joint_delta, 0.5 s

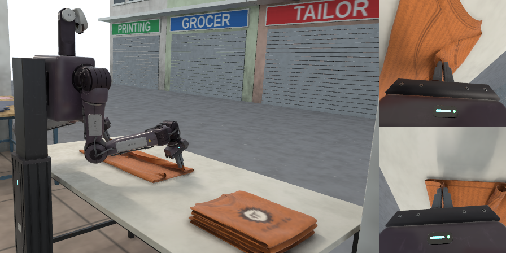R joints 0 -9 25 110 -44 -85 -77, 489 -287 47, 39 3 -92, -92 -6 -39, 4. L joints -29 8 -4 138 2 -83 -53, 378 223 87, 43 3 -90, 77 51 39, 4. Torso joints 750. Base. Camera -579 -1485 524, 67 72 -18, 74 -67 5

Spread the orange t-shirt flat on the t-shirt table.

R434529481518513591517496 L402448514488513629524502 B500500500
